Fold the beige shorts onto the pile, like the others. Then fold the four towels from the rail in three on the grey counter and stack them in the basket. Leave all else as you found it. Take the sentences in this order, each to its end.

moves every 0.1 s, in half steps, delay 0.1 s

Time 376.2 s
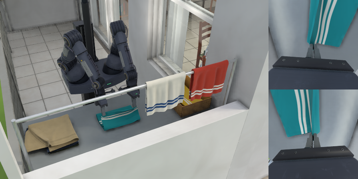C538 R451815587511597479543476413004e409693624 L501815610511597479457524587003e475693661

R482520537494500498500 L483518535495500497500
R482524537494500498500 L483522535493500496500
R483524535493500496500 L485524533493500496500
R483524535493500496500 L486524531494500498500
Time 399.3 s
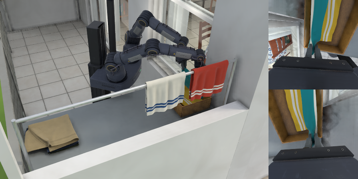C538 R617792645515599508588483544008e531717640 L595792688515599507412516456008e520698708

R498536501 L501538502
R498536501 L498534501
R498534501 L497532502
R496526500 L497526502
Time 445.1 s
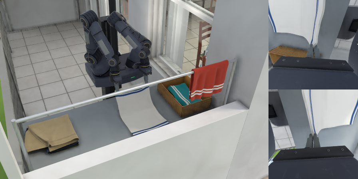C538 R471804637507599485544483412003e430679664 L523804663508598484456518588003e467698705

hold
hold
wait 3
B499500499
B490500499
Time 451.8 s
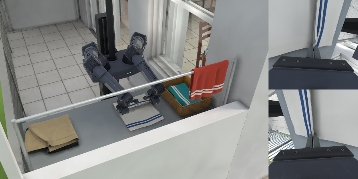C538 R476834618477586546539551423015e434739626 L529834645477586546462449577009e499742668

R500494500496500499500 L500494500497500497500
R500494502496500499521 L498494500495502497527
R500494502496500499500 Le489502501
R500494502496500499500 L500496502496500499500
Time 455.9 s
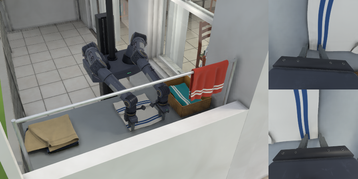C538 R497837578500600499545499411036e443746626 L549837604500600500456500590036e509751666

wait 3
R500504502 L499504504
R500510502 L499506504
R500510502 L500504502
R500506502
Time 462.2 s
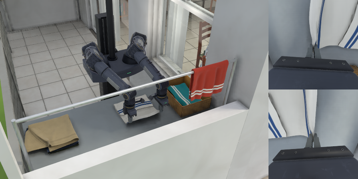C538 R495824584501600498544498410004e435731628 L546824609501600498456502590004e500736670

R485468533493500496500 L485466533493500496500
R483472535493500496500 L484472537493500496500
R482478539493500496500 L481478541493498496500
R481486541493500496500 L481486541493498496500
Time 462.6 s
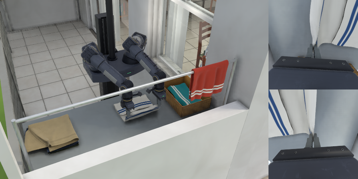C538 R491817591504600492544492411004e428721632 L543817617503600492456508589004e491726675

R481492541494500499500 L481494541495500497500e465476522
R481494541494500499500e487466519 L481496543495500497500e465480522
R480496545495498497500e488464522 L480496545495500497500e467476525
R480496546495500497500e486466521 L480496545495500497500e473472524
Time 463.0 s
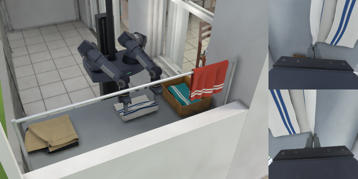C538 R487816599506599488544486411004e425713636 L539816625506599488456513589004e484719680

R480498546495500497500 L478498546495500497500e475474527
R480498545494500499500 L478498546495500497500e477474527
R478498546494500499500 L478500546495500497500e477474527
R480496545493500496500 L481498543493500496500e481476526
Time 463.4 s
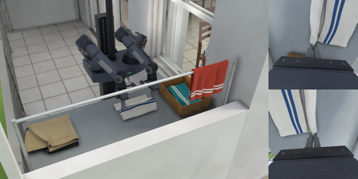C538 R482816608508598484544483412004e422707640 L534816634508598484456517588004e479715685

R481500543495500497500 L483500541492500498500e483480525
R481506541495500497500 L483506543494500499500e488482524
R482512539492500498500 L481512541495500497500
R484518537492500498500 L482518537495500497500
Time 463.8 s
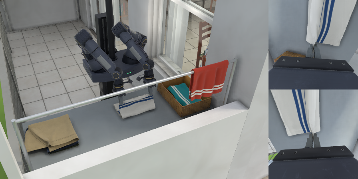C538 R478817618510597479543477413004e422701646 L530817643510597479457523587004e475709692

R485522535495500497500 L485522535495500497500
R485524535495500497500 L485526533495500497500
R485526533494500499500 L483526533494500499500e514488502
R487524534496500499500 L486526531494500499500e517490498
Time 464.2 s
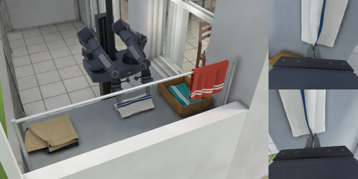C538 R474822625512596475543472414004e427699648 L526822650512596475457527586004e477706694

R486524530497500497500 L488524530e517492496
R487524526497500497500 L489522526497500497500e512498495
R490524524496500499500 L490522524e500508494
R490522522496500499500 L490524524496500499500e482520491
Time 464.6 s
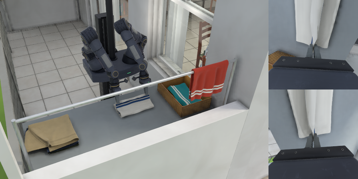C538 R471827631514595473542470415004e430701646 L523827656514595473458531585004e479705693

R490522522 L490524522e457536491
R491520518498500500500 L491520518498500500500e446544492
R494518515498500500500 L492518516499500498500
R498510510 L496510509
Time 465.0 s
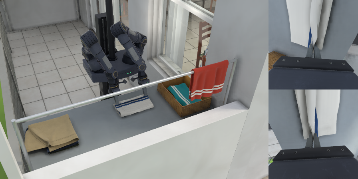C538 R469832635514595471542468415004e430706642 L521832660514595471458532585004e469713691

R499502506498500500500 L499502504498500500500
hold
hold
R500496498500500500500 L502498499500500502500e505498497
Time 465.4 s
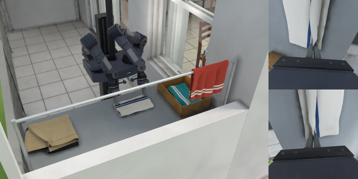C538 R469833635514595471542468415004e430707641 L521833661515595471458533585004e468714691

R503496497502500500500 L503496497501500502500e507498498
R505494497504500501500 L503494497503500503500e504498499
R505494497504500501500 L502494499504500501500e502496500
L502496500e502500499
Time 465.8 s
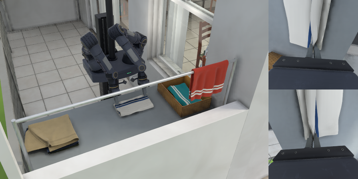C538 R469833634514595473542470415004e431705643 L521833660513595473458530585004e470714691

Le500502498
hold
hold
R500498502501500502514 L501498502501500502514
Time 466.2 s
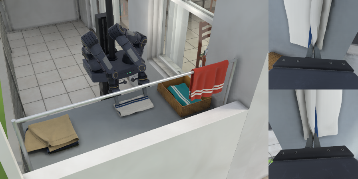C538 R470833634513595474542470414004e431705643 L521833660513596473458530586004e469714691

R500496502505500503524 L501496502505498503524
R501496502507500504500 L500496500505498503500
R501496502507500504540 L500496500505500503540
R500496502505500503500 L500496502507500504500
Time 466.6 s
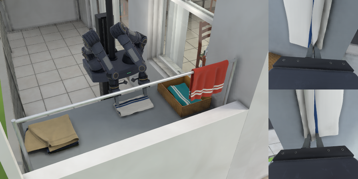C538 R470832634511597478543476413032e433703645 L521832660511597478456525587017e473711691

R500494502505500503524e510492511 L501496502507500504539
R500496502505500503500e506494508 L501498502506500501500
R501496502506500501500e500500502 L501498502506500501500
R500498502504500501500 L500498502
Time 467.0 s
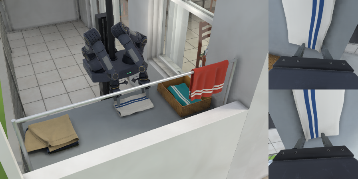C538 R470831634509598482544480412056e434702647 L522832660509598483456519588056e474711690

hold
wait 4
R501500504
hold
hold
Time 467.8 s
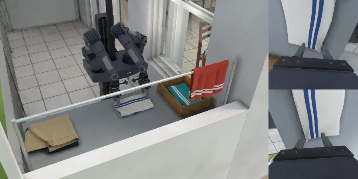C538 R470831634509598483544481412056e434702647 L522832660509598483456519588056e474711690

hold
R502494500503500503500 L498494500503500503500
R504490501507500504500 L495488497507500506500
R506486501509500504500 L495486497509500504500
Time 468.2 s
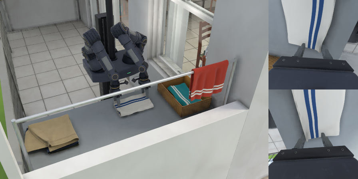C538 R470831634507599486544484412056e432702646 L521830659506599486456516588056e474711691

R505484503509500504500 L494486499509502504500
R505486503509500504500 L494486499509502504500
R506488501509500504500 L496488499509500504500
R503492503 L498492500
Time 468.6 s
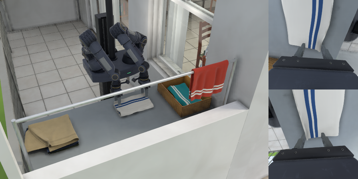C538 R471828635503600493544492411056e427703643 L520828659503600493456508589056e472712691

hold
hold
hold
hold
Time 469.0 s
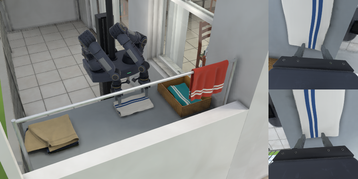C538 R471828635503600494544493411056e427704643 L520827659503600493456507589056e472712691

hold
R501504502 L500506502500500500503
R503512505500500502503 L498512501
R505516505501500502500 L496516501502500500500
R505518505 L495518503501500502497
R503520505500502500495 L495520503
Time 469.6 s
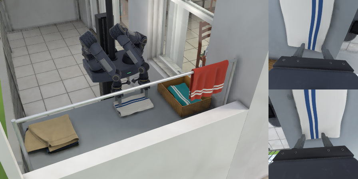C538 R472830635502600494544494411059e429706642 L519830658503600494456506589059e472714689

R504518507500500500494 L495520503502500500500
R504516507502500500500 L496518501
R503514505 L496514501
R501508502
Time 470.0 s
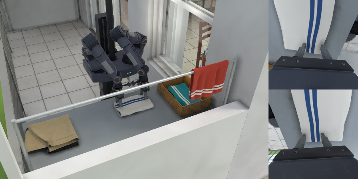C538 R473835636502600495544495410053e432709640 L518835658502600495456505589053e473717687

hold
L501500502
hold
hold
R501504502 L500504502
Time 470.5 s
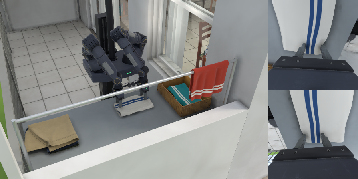C538 R473835636502600495544495410053e433709640 L518835658502600495456505589053e473717687

R501510502 L500508502
R500510502 L501504502
R500506502
R500504502
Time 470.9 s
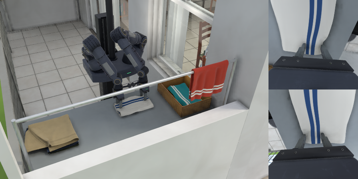C538 R473837636502600495544495410053e434710640 L518836658502600495456505589053e473717686

R500504502500500500490 L500502502500500500490
R500502502
L500502502
R500502502
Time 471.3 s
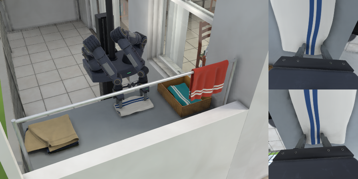C538 R473837636502600495544495410043e434710639 L518837658502600495456505589053e473717686

L501502502
R500504502
R500504502500500500492 L500502502500500500490
L500502502500500500490
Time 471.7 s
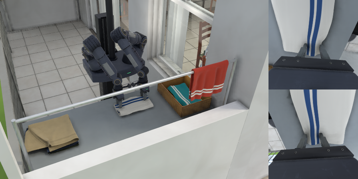C538 R473837636502600495544495410037e434710639 L518837658502600495456505589037e474718686

hold
hold
R499502504500500500490 L501502502500500500492
hold
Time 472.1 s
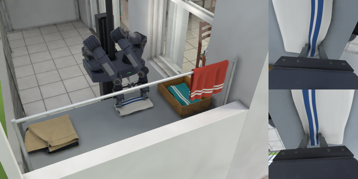C538 R473837636502600495544494410030e434710639 L518837658502600495456505589029e474718686

R499504504 L500504502
hold
R500504502501500502490 L501502502500500500490
hold
R499504504500500500490 L501502502500500500490
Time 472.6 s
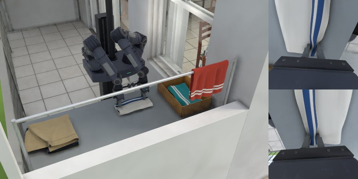C538 R473837636502600495544495410020e434710639 L518837658502600495456505590020e474717686

R499504504500500500500
R499504504502500500492 L501504504500500500492
R497504503502500500492 L501504504500500500492
R497504503500500500492 L501504504502500500493
